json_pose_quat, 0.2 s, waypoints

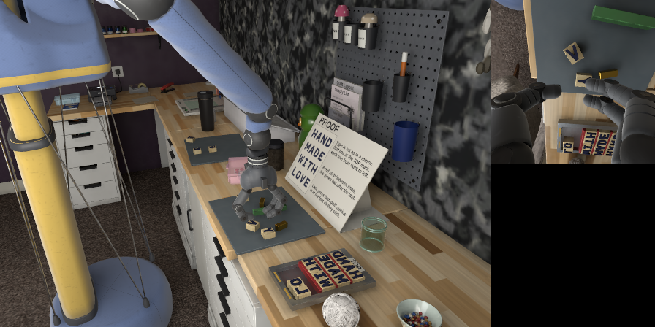R 445 -690 823, 0 0 -100, 99 -12 0, 36, tips 0 -30 159, 15 29 160, -15 29 160. Base. Camera -36 -1573 1460, 41 82 -41, 89 -46 -4
{"arm": {"position": [0.445, -0.690, 0.823], "rotation": [0.001, 0.748, 0.664, -0.002], "gripper": 0.036, "thumb": [0.000, -0.030, 0.159], "index": [0.015, 0.029, 0.160], "middle": [-0.015, 0.029, 0.160]}, "base": [0.000, 0.000, 0.000]}

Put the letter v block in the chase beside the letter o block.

{"arm": {"position": [0.449, -0.643, 0.812], "rotation": [0.001, 0.924, 0.382, -0.002], "middle": [-0.015, 0.029, 0.161]}}
